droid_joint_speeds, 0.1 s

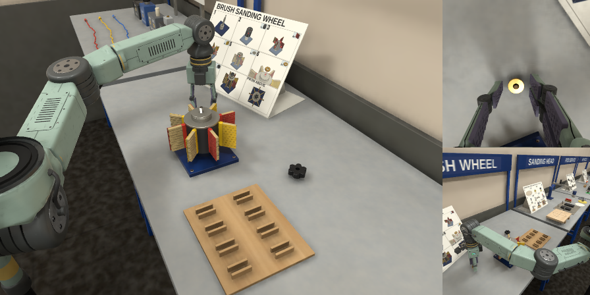R joints -75 99 86 67 83 97 -53, 703 412 878, 0 0 -100, 87 -50 0, 46. Torso joints 600. Base. Camera 367 -442 1396, 34 73 -60, 90 -43 -2

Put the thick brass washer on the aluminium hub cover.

[0.00, 0.00, 0.00, 0.00, 0.00, 0.00, 0.00, 0.91, 0.000, 0.000, 0.000, 0.00]
